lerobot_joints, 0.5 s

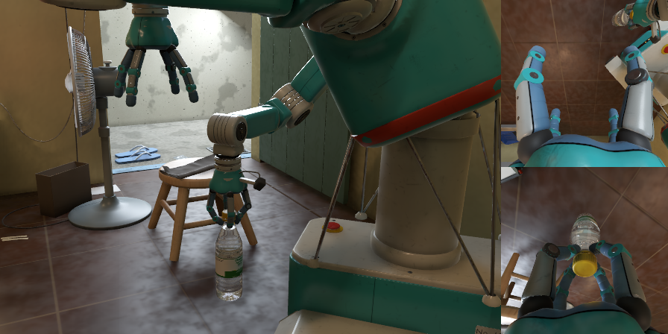R joints 67 15 -65 90 39 -92 51, 407 1 246, 0 -1 -100, 88 48 -1, 20, tips 0 -17 122, 18 0 122, 0 17 122, -16 0 121. L joints 98 74 -54 129 -83 96 -12, 451 225 563, 1 -1 -100, 0 -100 1, 126, tips 0 73 123, 73 0 123, 0 -73 123, -73 0 123. Torso joints 6. Camera 29 930 670, 32 -91 -28, -94 -33 1
{"right_j1.pos": 66.6, "right_j2.pos": 15.2, "right_j3.pos": -65.4, "right_j4.pos": 89.9, "right_j5.pos": 38.9, "right_j6.pos": -92.4, "right_j7.pos": 51.2, "right_grip.pos": 16, "right_thumb_x.pos": 0.0, "right_thumb_y.pos": -16.7, "right_thumb_z.pos": 121.7, "right_index_x.pos": 17.9, "right_index_y.pos": 0.0, "right_index_z.pos": 122.1, "right_middle_x.pos": 0.0, "right_middle_y.pos": 16.8, "right_middle_z.pos": 121.8, "right_ring_x.pos": -15.6, "right_ring_y.pos": 0.0, "right_ring_z.pos": 120.9, "left_j1.pos": 98.2, "left_j2.pos": 74.2, "left_j3.pos": -54.2, "left_j4.pos": 128.9, "left_j5.pos": -82.5, "left_j6.pos": 96.2, "left_j7.pos": -11.7, "left_grip.pos": 100, "left_thumb_x.pos": 0.0, "left_thumb_y.pos": 72.7, "left_thumb_z.pos": 123.1, "left_index_x.pos": 72.8, "left_index_y.pos": 0.0, "left_index_z.pos": 123.1, "left_middle_x.pos": 0.0, "left_middle_y.pos": -72.8, "left_middle_z.pos": 123.1, "left_ring_x.pos": -72.8, "left_ring_y.pos": 0.0, "left_ring_z.pos": 123.1, "t1.pos": 5.5}

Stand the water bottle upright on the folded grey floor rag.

{"right_j1.pos": 70.6, "right_j2.pos": 27.6, "right_j3.pos": -57.0, "right_j4.pos": 103.1, "right_j5.pos": 49.1, "right_j6.pos": -100.8, "right_j7.pos": 48.8, "right_grip.pos": 4, "right_thumb_x.pos": 0.0, "right_thumb_y.pos": 6.2, "right_thumb_z.pos": 106.8, "right_index_x.pos": -15.0, "right_index_y.pos": 0.0, "right_index_z.pos": 98.1, "right_middle_x.pos": 0.0, "right_middle_y.pos": -15.3, "right_middle_z.pos": 98.7, "right_ring_x.pos": 14.3, "right_ring_y.pos": 0.0, "right_ring_z.pos": 98.9, "left_j1.pos": 98.1, "left_j2.pos": 74.2, "left_j3.pos": -54.2, "left_j4.pos": 128.9, "left_j5.pos": -82.6, "left_j6.pos": 96.2, "left_j7.pos": -11.7, "left_grip.pos": 100, "left_thumb_x.pos": 0.0, "left_thumb_y.pos": 72.7, "left_thumb_z.pos": 123.1, "left_index_x.pos": 72.8, "left_index_y.pos": 0.0, "left_index_z.pos": 123.1, "left_middle_x.pos": 0.0, "left_middle_y.pos": -72.8, "left_middle_z.pos": 123.1, "left_ring_x.pos": -72.8, "left_ring_y.pos": 0.0, "left_ring_z.pos": 123.1, "t1.pos": 5.9}
